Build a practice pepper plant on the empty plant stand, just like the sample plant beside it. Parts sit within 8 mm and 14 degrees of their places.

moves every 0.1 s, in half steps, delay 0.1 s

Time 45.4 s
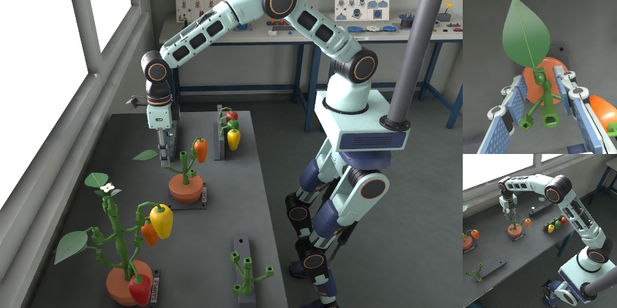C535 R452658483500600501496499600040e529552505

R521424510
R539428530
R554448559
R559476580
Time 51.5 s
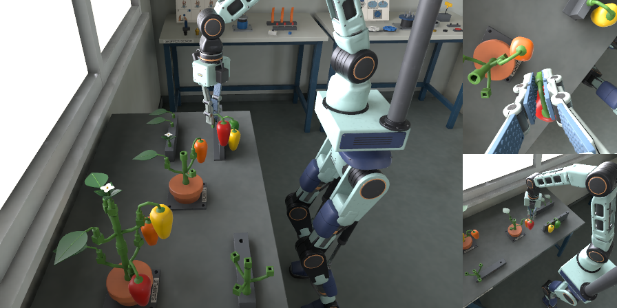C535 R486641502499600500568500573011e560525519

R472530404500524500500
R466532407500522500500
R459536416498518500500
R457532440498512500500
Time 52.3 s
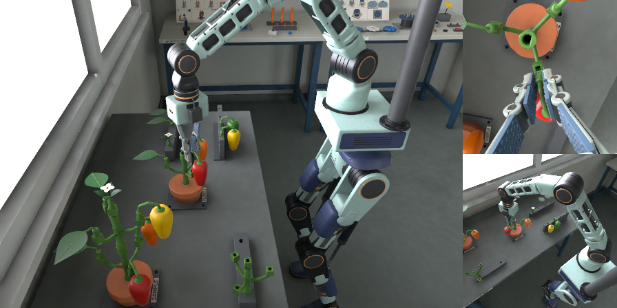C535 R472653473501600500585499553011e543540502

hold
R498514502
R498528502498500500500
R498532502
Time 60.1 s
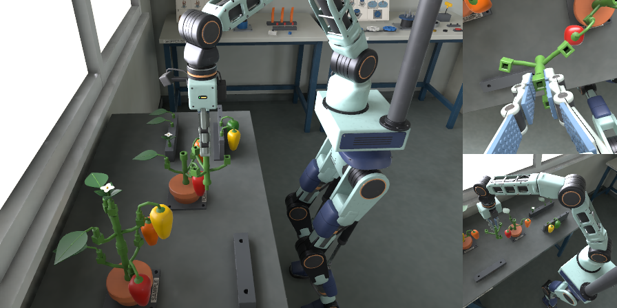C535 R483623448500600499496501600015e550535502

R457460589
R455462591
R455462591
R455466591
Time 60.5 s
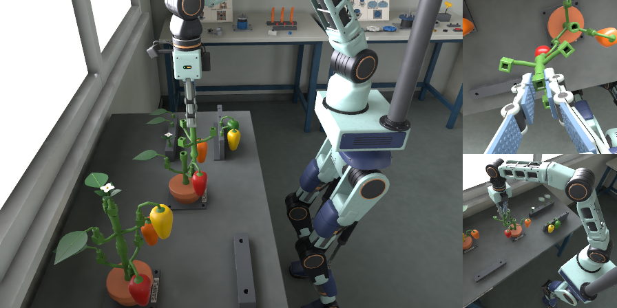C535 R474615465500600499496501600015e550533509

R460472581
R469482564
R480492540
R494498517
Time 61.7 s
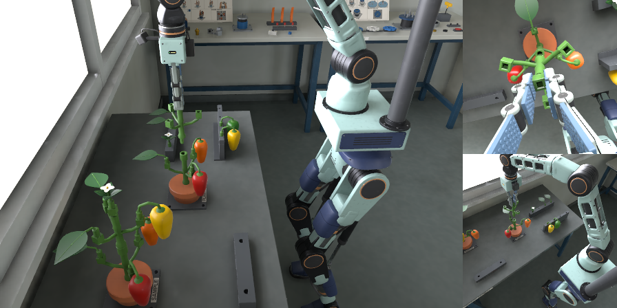C535 R465620484500600500496500600015e545535515

R500534500
R500528500
R500534500
R500534500
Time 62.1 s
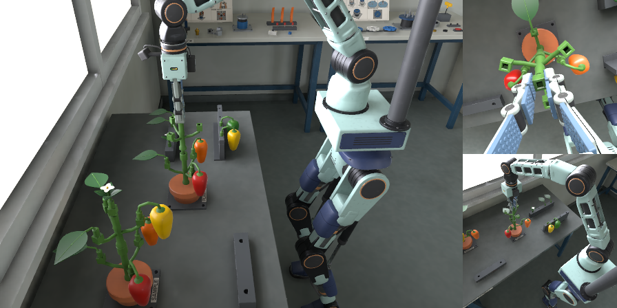C535 R465628484500600500496500600015e544536514

R500528500
R500526500
hold
hold
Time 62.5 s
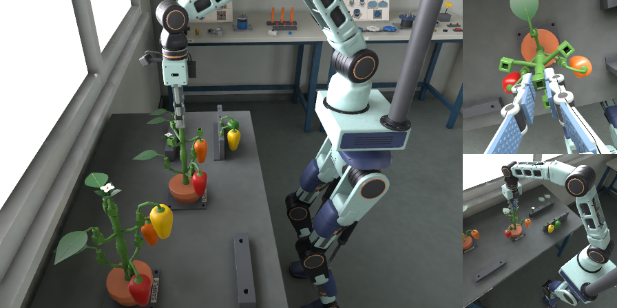C535 R465630484500600500496500600015e544536514

R500510500
R500496500
R500492500
hold
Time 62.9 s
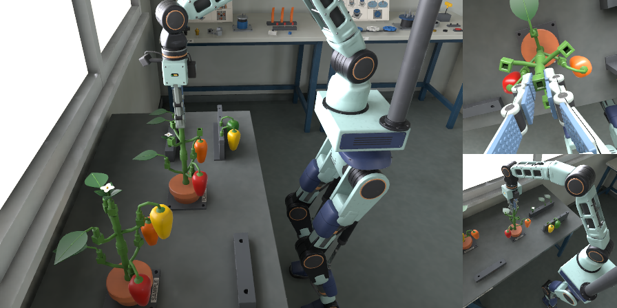C535 R465630484500600500496500600015e544536514

hold
R500492500500500500525
hold
hold
hold
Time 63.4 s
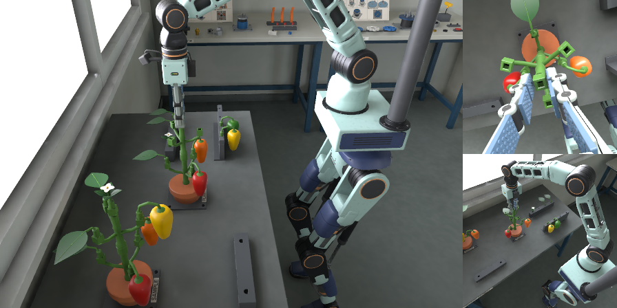C535 R465629484499600499496501600033e545535514

hold
hold
R500488500
R500464500
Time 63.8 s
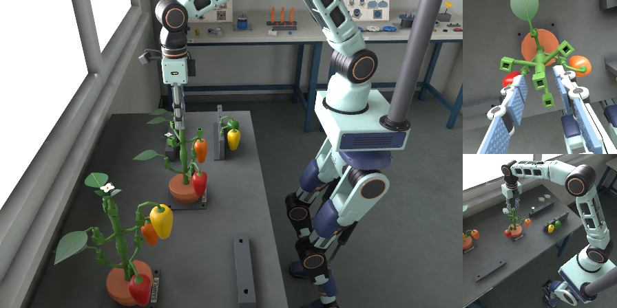C535 R465629484500600500496500600040e545535514

R503444506
R508436517
R516458537
R528500557
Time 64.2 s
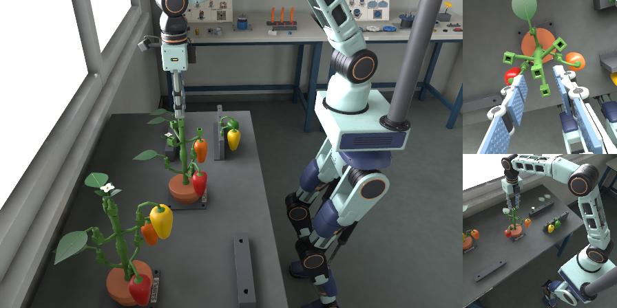C535 R466617486499600500496500600040e549532517

R536540573
R536560577
R536570579
R534572577
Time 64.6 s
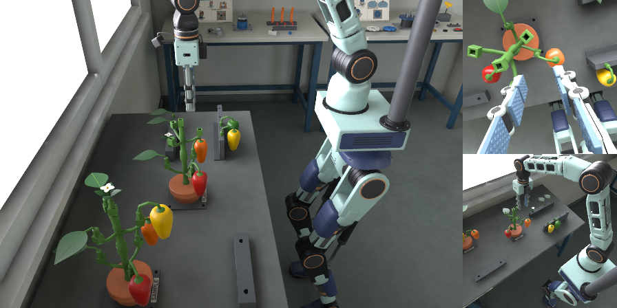C535 R474626502500600499496501600040e555527523

R534572575
R536574573
R536574575
R534570575
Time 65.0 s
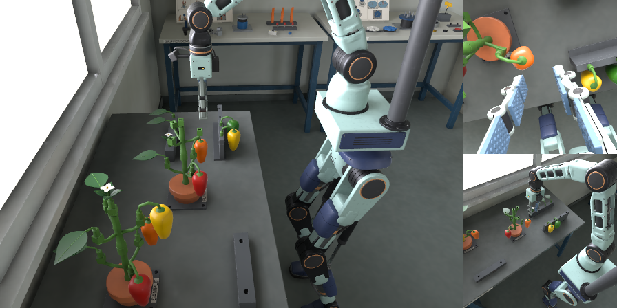C535 R482643518500600499496501600040e556527528

R536570577
R539566580
R536554575
R528536559
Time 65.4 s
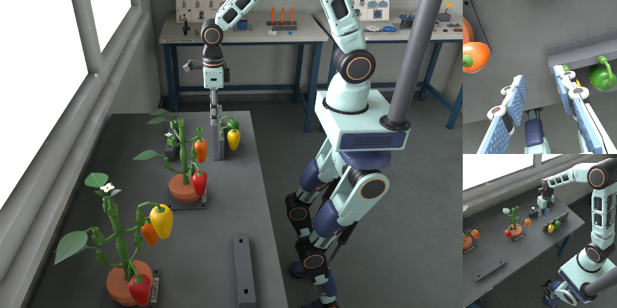C535 R490657535500600499496501600040e554528533

R520520540
hold
R500500504
hold
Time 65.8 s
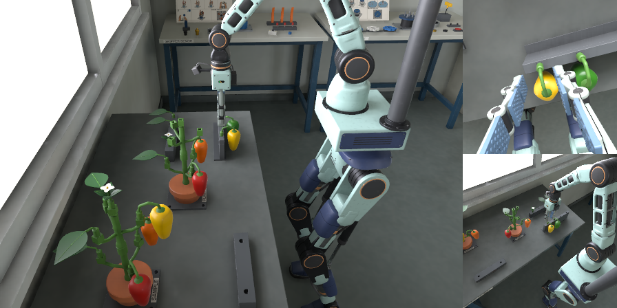C535 R493661542500600499496501600040e554528535

R500500500
R500508500
R502526500500500504500
R502544500501500506500
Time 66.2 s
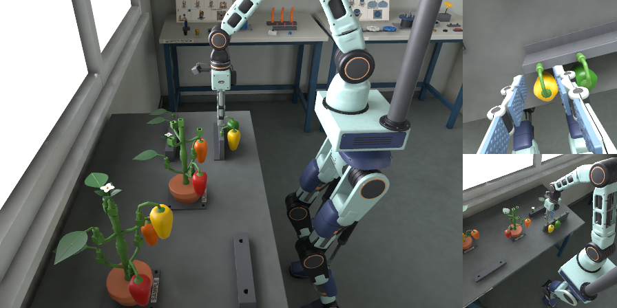C535 R493662542499600500496500600040e553528535

R502552498501500506500
R502548498501500506500
R500536500
R500522500
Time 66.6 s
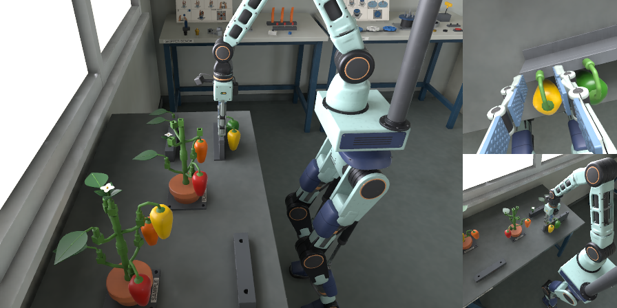C535 R493673542495600500496500600040e547532536

hold
hold
hold
R500500502500500500460
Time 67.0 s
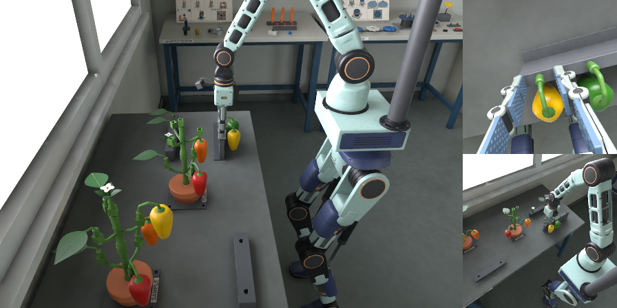C535 R493675542495600500496500600040e546532536

hold
R500500500
hold
hold
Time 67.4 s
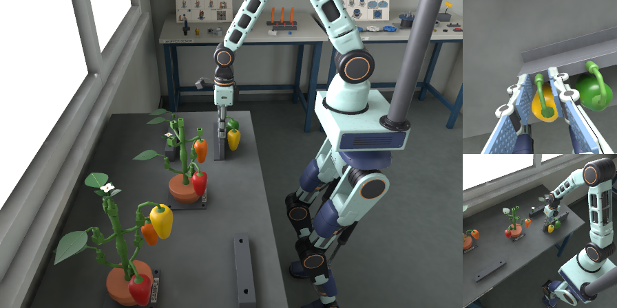C535 R493675542495600500496500600013e546532536

hold
hold
hold
R500490500
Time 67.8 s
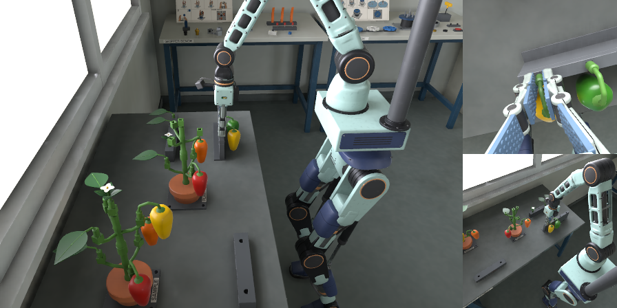C535 R493675542495600500496500600011e546532536

R500470500
R500444498
R497420494
R496408480500500498500
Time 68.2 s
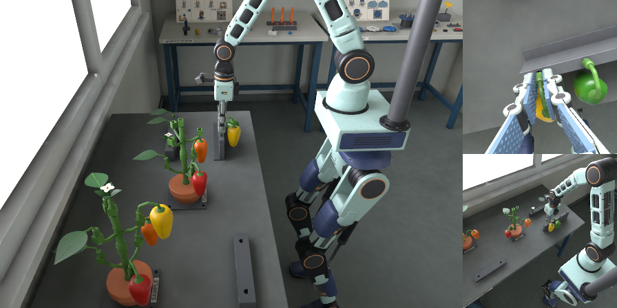C535 R493666541495600500496500600011e555527535

R490412461
R484420443
R483430433500500496500
R482434427500500496500
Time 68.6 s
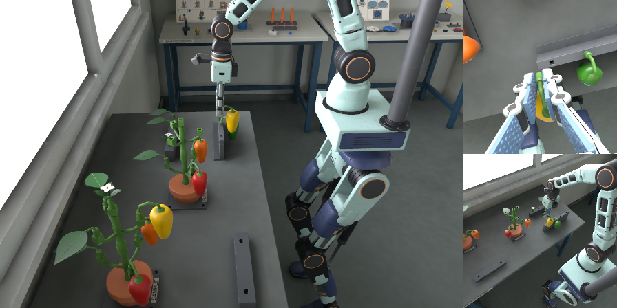C535 R491649534495600500496500600011e563524532

R480438424
R480442422500500498500
R479446420500500496500
R477452414
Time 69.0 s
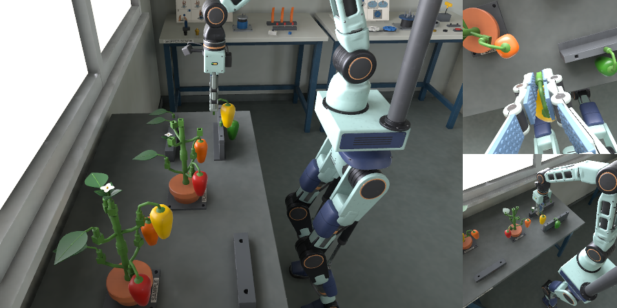C535 R487635518497600501496499600011e565523528

R477458412
R477464412500500498500
R476472408
R477484418
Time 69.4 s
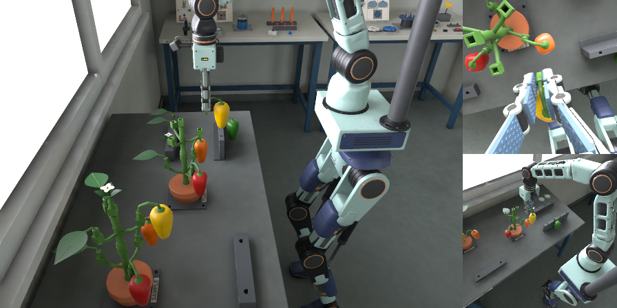C535 R481625496499600501496499600011e559526521

R483494437
R490500461498500500500
hold
R500500496
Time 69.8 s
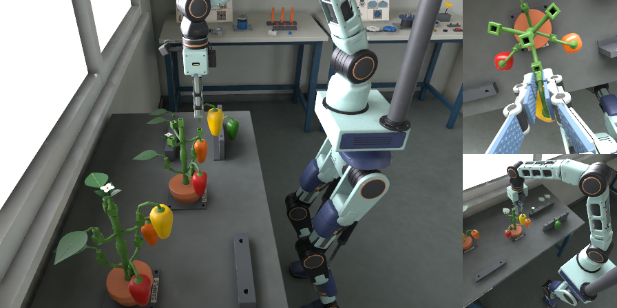C535 R478624484500600501496499600011e555528517

hold
hold
R500516502502500498500
R500530502504500498500
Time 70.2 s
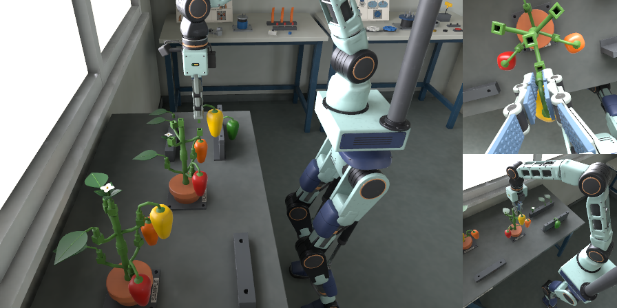C535 R478624484500600500496500600011e555528517

R500532500
R502526500
R502526500
R500528500
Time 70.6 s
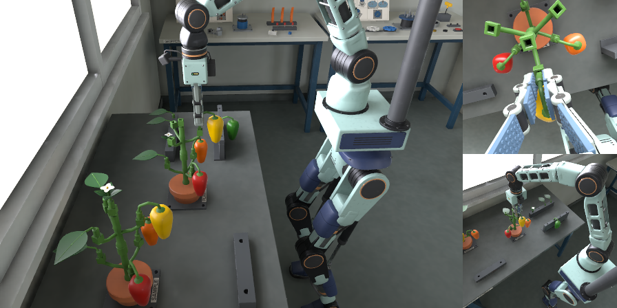C535 R478630485501600502496498600011e553530516

R500518500
R500506500
hold
hold
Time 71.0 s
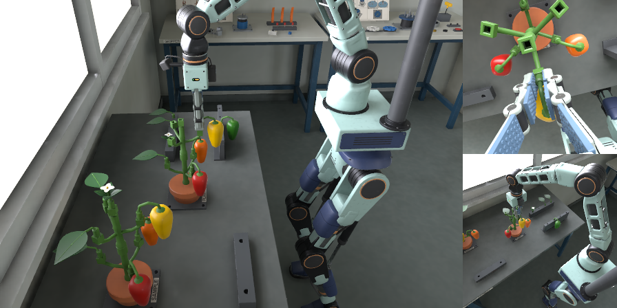C535 R478633485500600502496498600011e552530516

R500504500500500500529
hold
hold
hold
hold
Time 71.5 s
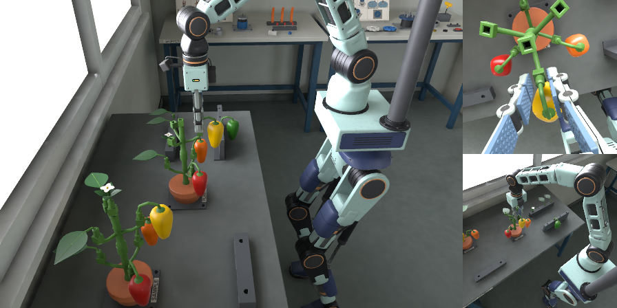C535 R478634484500600502496498600037e552530516

hold
R500488500
R500466500
R498440502
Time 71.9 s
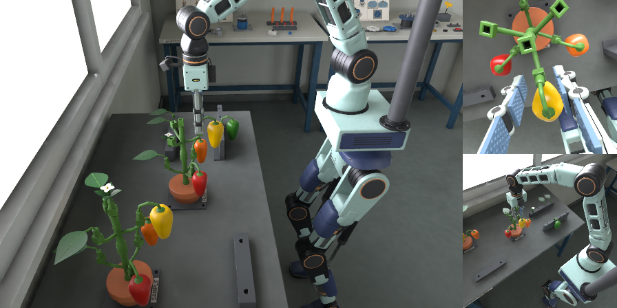C535 R478632485501600502496498600040e553529516

R498416504
R494418517
R484440538
R475478563
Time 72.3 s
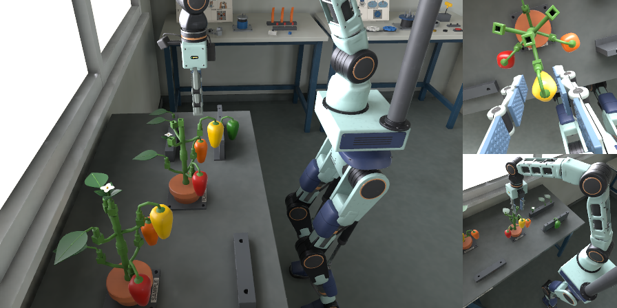C535 R477615487500600502496498600040e557527519

R468514580
R467542586
R468556582
R468562580500500500500
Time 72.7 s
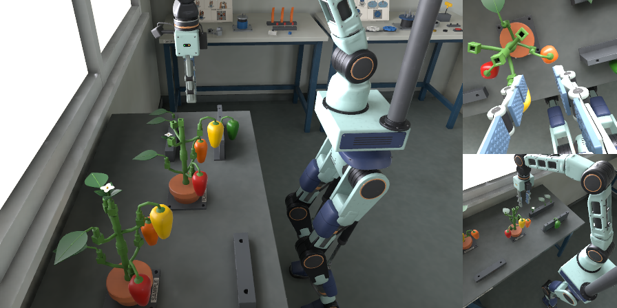C535 R471619504501600502496498600040e552529523

R468564580
R470568578
R472568573498500502500
R472568575
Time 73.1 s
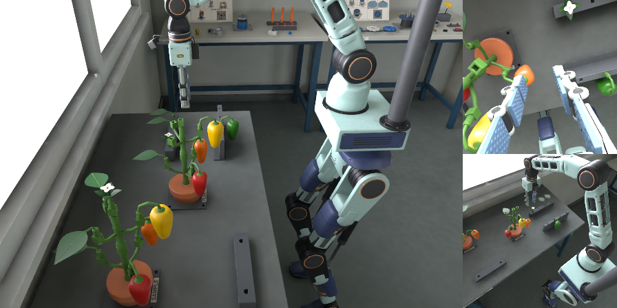C535 R464634521501600501496499600040e545533528

R470566578500502502500
R470566576
R470566574
R470566576
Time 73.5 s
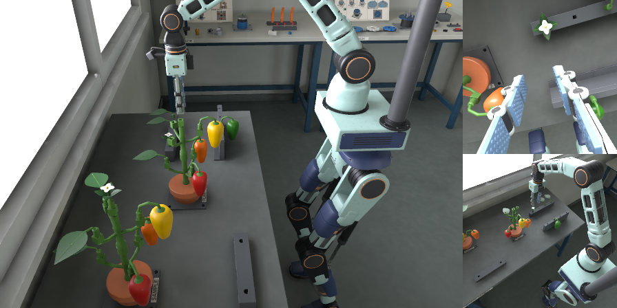C535 R458648537501600501497500600040e535541535

R470566578
R470564580498500502500
R468560580
R467556584
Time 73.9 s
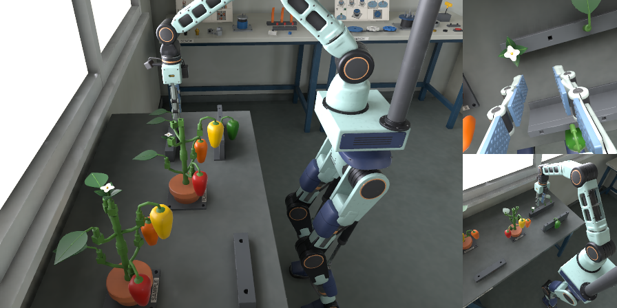C535 R452662554501600500496500600040e526552544

R467552584
R470542576
R476526561
R486512538
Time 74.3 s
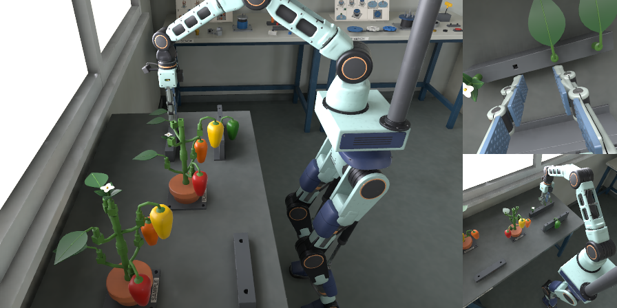C535 R445673571501600499496501600040e520564552

R494504517
hold
hold
R500514500502500498500
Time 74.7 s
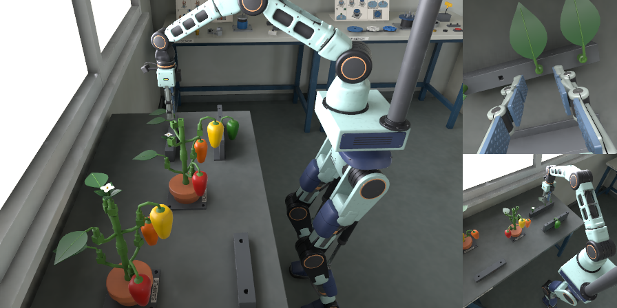C535 R444673575500600500496500600040e520565553

R498528498502500496500
R498540498499500494500
R498542500499500494500
R500536500
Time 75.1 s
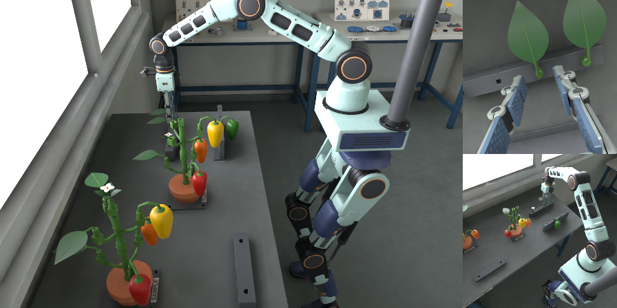C535 R444680575504600500496500600040e516572553

R500526498
R500512500502498500500
hold
R500500500500500500500
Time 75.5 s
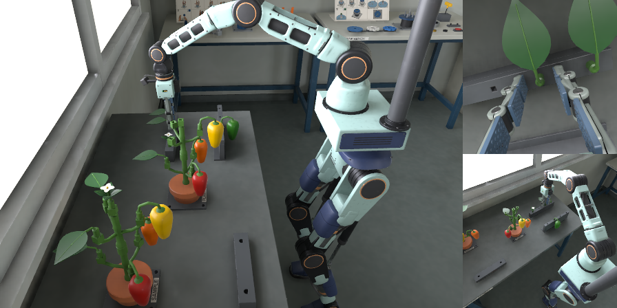C535 R444684575505600501496500600040e515574553

hold
R500500500500500500460
hold
hold
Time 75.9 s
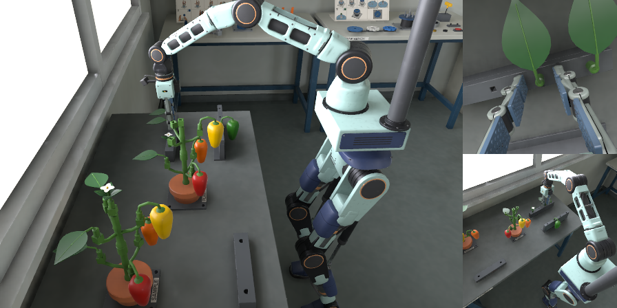C535 R444685575505600500496500600036e515574553

hold
hold
hold
R500496500
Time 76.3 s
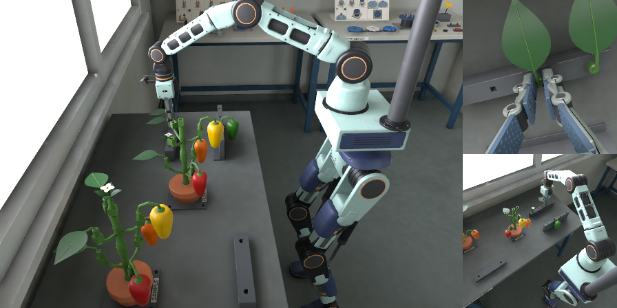C535 R444685575505600501496500600011e515574553

R500476500
R500450498500502500500
R503422490500506500500
R505408473500510500500
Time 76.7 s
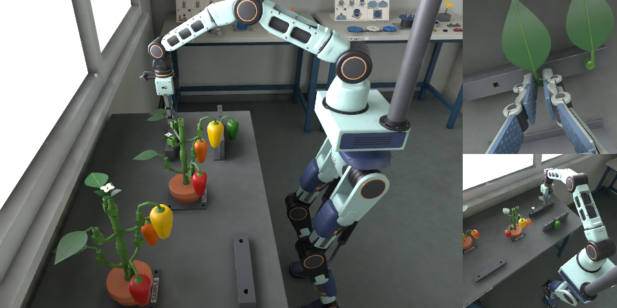C535 R444679574505600501496500600011e517571553

R511410449500518500500
R515422428502526500500
R517430416502532500500
R517434412500536500500
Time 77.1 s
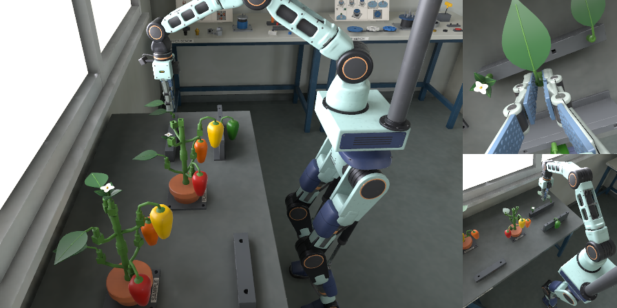C535 R446659562503600501512499599011e524554543

R517438410500540500500
R518442406500542500500
R518444406502542500500
R518444406500542502500
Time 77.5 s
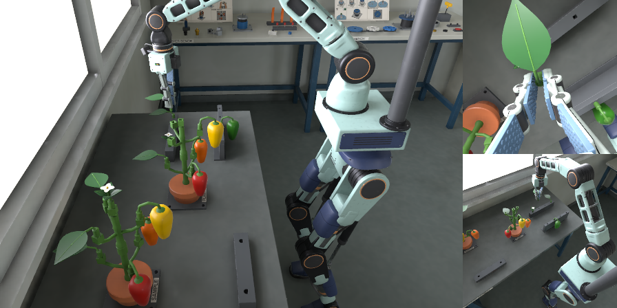C535 R450645542502600500542499591011e531545531

R518446406500542502500
R518448406500540500500
R518450404500540500500
R518452402500536500500
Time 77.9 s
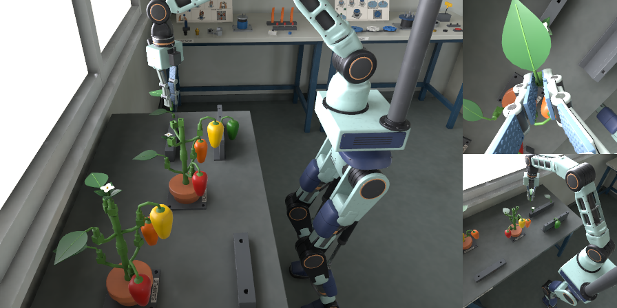C535 R454634521501600500567499574011e538539521

R520452401500532500500
R518458404500528500500
R514470422500520500500
R510484445500510500500
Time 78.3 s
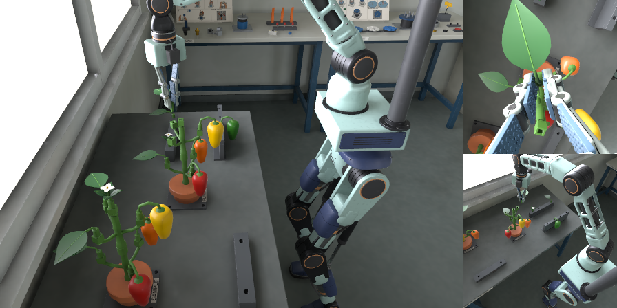C535 R457625503501600501581499558011e542537514

R505492471498504500500
R503498490
R500500500
hold
